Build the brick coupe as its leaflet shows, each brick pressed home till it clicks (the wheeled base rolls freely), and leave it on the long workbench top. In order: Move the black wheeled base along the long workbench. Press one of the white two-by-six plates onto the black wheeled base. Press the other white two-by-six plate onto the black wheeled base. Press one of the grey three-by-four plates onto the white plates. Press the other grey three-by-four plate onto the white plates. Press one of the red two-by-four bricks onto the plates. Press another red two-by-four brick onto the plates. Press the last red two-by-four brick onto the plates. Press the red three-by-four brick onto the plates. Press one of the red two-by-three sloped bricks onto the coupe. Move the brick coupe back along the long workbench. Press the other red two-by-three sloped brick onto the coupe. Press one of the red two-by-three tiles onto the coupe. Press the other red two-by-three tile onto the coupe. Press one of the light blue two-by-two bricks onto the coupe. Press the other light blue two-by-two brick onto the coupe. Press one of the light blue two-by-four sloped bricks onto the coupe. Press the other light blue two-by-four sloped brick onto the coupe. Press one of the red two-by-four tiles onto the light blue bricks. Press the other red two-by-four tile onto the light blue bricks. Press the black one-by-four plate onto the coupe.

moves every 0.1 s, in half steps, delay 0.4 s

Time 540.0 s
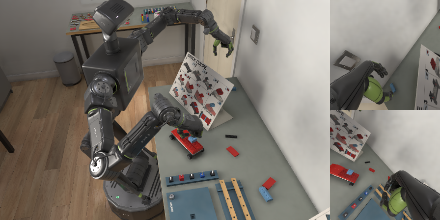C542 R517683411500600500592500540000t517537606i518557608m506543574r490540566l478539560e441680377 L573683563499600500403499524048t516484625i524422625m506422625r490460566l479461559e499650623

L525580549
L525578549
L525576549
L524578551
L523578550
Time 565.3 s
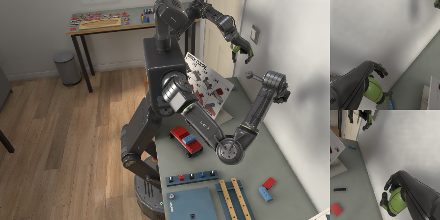C542 R606683452500600500567500574000t517537606i518557608m506543574r490540566l478539560e551680389 L594680540499600500401499516046t515484625i523423625m506423625r490460566l478461560e542638616

hold
hold
L500510520t500510500i500490500m500491500
L504526538t500517500i500483500m500483500
L506550552
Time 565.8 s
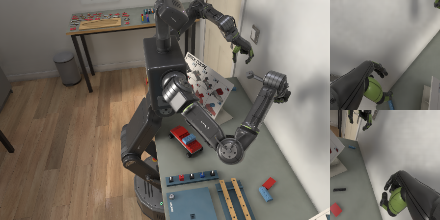C542 R607683452499600500567500574000t517537606i518557608m506543574r490540566l478539560e552680389 L595681540499600500401499516046t515484625i523423625m506423625r490460566l478461560e542638616

L507572560
L504586564
L503590562e459544534
L500592560
L498592559
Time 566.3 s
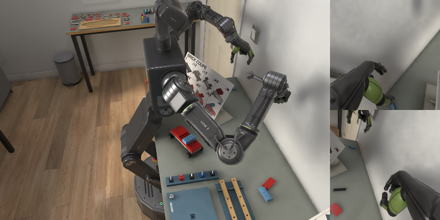C542 R607683452499600500567500574000t517537606i518557608m506543574r490540566l478539560e552680389 L596687546499600500401499516075t515498625i523408626m506408626r490460566l478461560e538643620

L501590558
L505590559
L508590559
L507590558500500497500e478526509
L505584554
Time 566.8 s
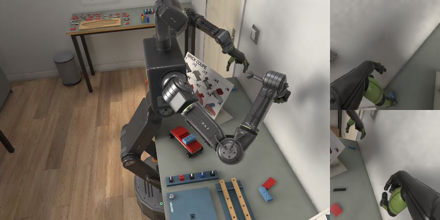C542 R607683452499600500567500574000t517537606i518557608m506543574r490540566l478539560e552680389 L597712563499600500401499516079t515501624i523406625m506406625r490460566l478461560e527656629

L503578550
L501564536
L500548517
L499524504
hold
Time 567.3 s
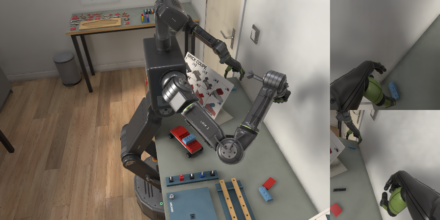C542 R607683452499600500567500574000t517537606i518557608m506543574r490540566l478539560e552680389 L599737579500600500401500516079t515501624i523406625m506406625r490460566l478461560e521665632

hold
L498498499
hold
hold
hold
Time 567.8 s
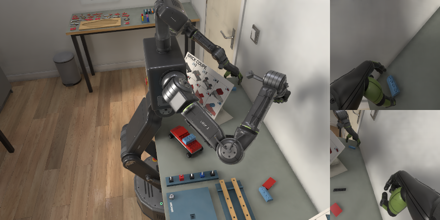C542 R607683452499600500567500574000t517537606i518557608m506543574r490540566l478539560e552680389 L599749584500600500401500516079t515501624i523406625m506406625r490460566l478461560e520669632

hold
hold
L498496499
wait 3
L503512502
L508528503
L503538502
L500538503
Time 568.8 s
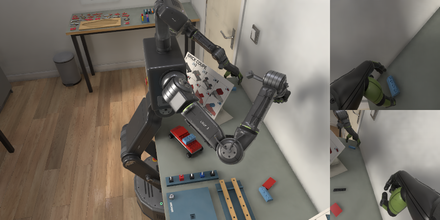C542 R607683452499600500567500574000t517537606i518557608m506543574r490540566l478539560e552680389 L599748584500600500401500516079t515501624i523406625m506406625r490460566l478461560e520669632

L499532502
L498524499
L498512499
L498502499
hold
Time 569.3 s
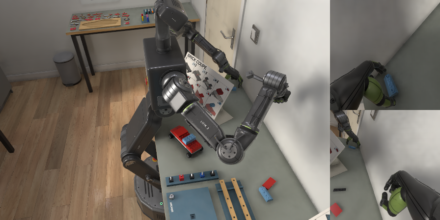C542 R607683452499600500567500574000t517537606i518557608m506543574r490540566l478539560e552680389 L601756585500600500401500516079t515501624i523406625m506406625r490460566l478461560e522673630

hold
Lt500496500i500505500m500505500
hold
Lt500496500i500505500m500505500
Lt500496500i500505500m500505500
Lt500496500i500505500m500505500
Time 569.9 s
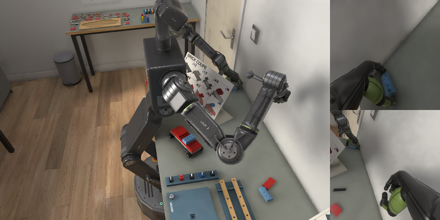C542 R607683452499600500567500574000t517537606i518557608m506543574r490540566l478539560e552680389 L601760584500600500401500516079t515501624i523406625m506406625r490460566l478461560e523675629

Lt500496500i500505500m500505500
Lt500496500i500505500m500505500
Lt500496500i500505500m500505500
Lt500499500i501500500m500501500
Lt501482499i500508500m500507499r500500499l501500499
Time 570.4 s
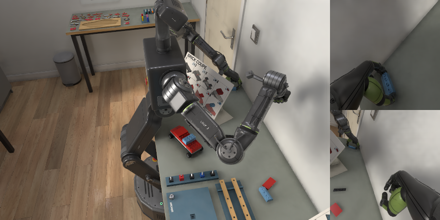C542 R607683452499600500567500574000t517537606i518557608m506543574r490540566l478539560e552680389 L601760584500600500401500516064t515494624i523415625m506415625r490460566l478461560e523675629

Lt502463494i499516498m500516496r500500497l501500497
Lt504452487i498524496m500523493
Li498524495r500500497l501500497
L498494499t504452485i498526494m499525492r500500497l501499497
L498476496r500500497
L498456493500498500500r500500497l500500498e502474504
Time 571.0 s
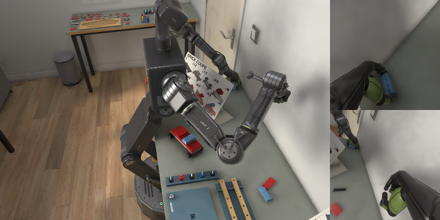C542 R607683452499600500567500574000t517537606i518557608m506543574r490540566l478539560e552680389 L601760584500600500401500516058t515491625i524418626m506418626r490460565l479461558e523675629

L495436484500494500500r500500497l500500498
L491422473500490500500
L485414466502488501500
L487406465499488502500t505452485i497525495r499499499l500499499
L487404465499488502500
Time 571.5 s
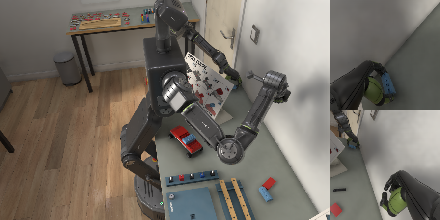C542 R607683452499600500567500574000t517537606i518557608m506543574r490540566l478539560e552680389 L601755584500600500401500515057t514490625i524419625m506418625r491460560l479460554e523672630

L484406468500488500500
L485406466500488500500r500499499l500499499e516464495
L485406466499488502500e524460491
L487402465499488502500e524458488
L485402466502488501500t505452485m500524493r500499499
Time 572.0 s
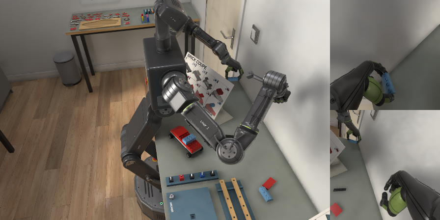C542 R607683452499600500567500574000t517537606i518557608m506543574r490540566l478539560e552680389 L598731575500600499400500504057t515490624i523419625m506418625r490459558l479459552e522665631

L484402468502488501500
L484404468499488502500
L486412469499488502500
L489420472500490500500
L491440476500492500500e523460477
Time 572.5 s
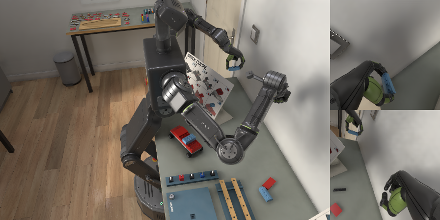C542 R607683452499600500567500574000t517537606i518557608m506543574r490540566l478539560e552681390 L594705566500600499400500492057t515490624i523419625m506418625r490458556l478459551e527655629

L490462483499494502500
L494480491
hold
hold
hold
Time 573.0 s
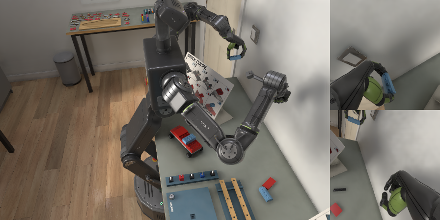C542 R607683452499600500567500574000t517537606i518557608m506543574r490540566l478539560e552680390 L591683558500600499402500482057t515490624i523419625m507418625r490458556l478459551e534643624

hold
hold
L496500502
hold
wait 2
B498498501
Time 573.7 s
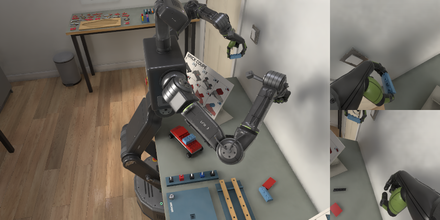C542 R607683452499600500567500574000t517537606i518557608m506543574r490540566l478539560e552680389 L590681556499600499402499481057t515490624i523419625m507418625r490458556l478459551e535642622

B494494505
B488487510
L494494495501500498500 B481480515
B475473520
B470467524
B466462528
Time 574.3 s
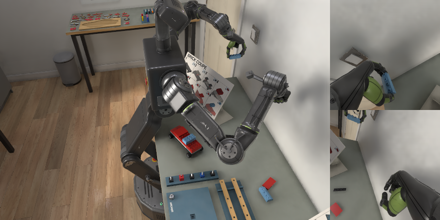C542 R607683452499600500566500575000t517537606i518557608m506543574r490540566l478539560e551680389 L590682557499600498402498480057t515490624i523419625m507418625r490458556l478459551e533642622

B462457531
B459454534
Lt506452485m499524493r500499500 B457452536
B455450537
B455449537
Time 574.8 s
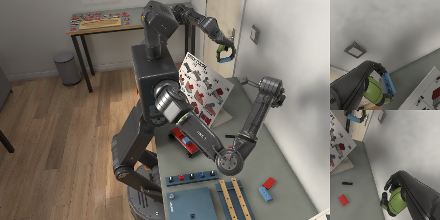C542 R598683443500600500560500580000t517537606i518557608m506543574r490540566l478539560e549680376 L573681546500600499404499472057t515490624i523419625m507418625r490458556l478459551e512641607

B455450536
B456451536
B459454534
B462457531
B466462528
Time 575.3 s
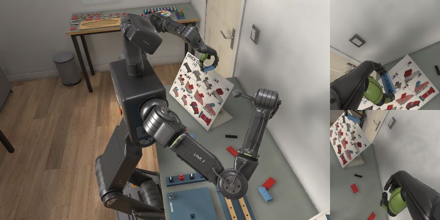C542 R586683428500600500549500587000t517537606i518557608m506543574r490540566l478539560e547680355 L547681527500600499409499459057t517490625i523419625m506419625r490457556l478459551e478642579

Lt503452485 B470467525
B475473521
B481479516
B487486510
B493493505
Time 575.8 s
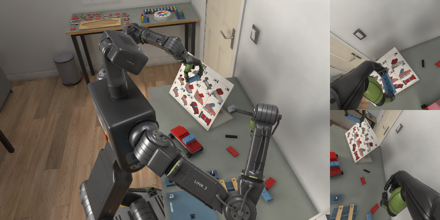C542 R578683413499600500537500593000t517537606i518557608m506543574r490540566l478539560e548680336 L527681505500600499414499448057t517490625i523419625m506419625r490457556l478459551e452642549

Lt502452486
hold
hold
hold
hold
